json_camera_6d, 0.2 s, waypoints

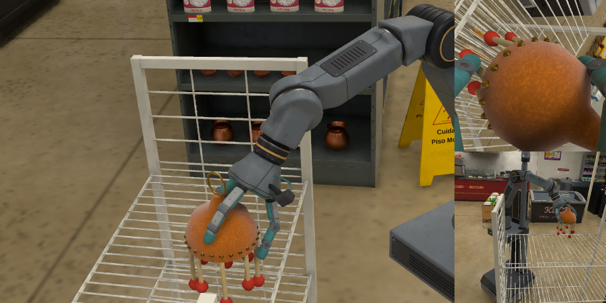R 0 142 1283, -46 88 15, -89 -44 -12, 117, tips 0 -70 148, 56 32 148, -57 32 147. Camera 909, -9 -86 -50
{"arm": {"position": [0.000, 0.142, 1.283], "rotation": [0.036, 0.186, -0.982, -0.888, -0.444, -0.116], "gripper": 0.117, "thumb": [0.000, -0.070, 0.148], "index": [0.056, 0.032, 0.148], "middle": [-0.057, 0.032, 0.147]}}

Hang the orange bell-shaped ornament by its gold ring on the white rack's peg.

{"arm": {"position": [0.019, 0.128, 1.299], "rotation": [0.060, 0.184, -0.981, -0.891, -0.433, -0.136], "gripper": 0.102, "thumb": [0.000, -0.065, 0.149], "index": [0.049, 0.028, 0.149], "middle": [-0.049, 0.028, 0.149]}}
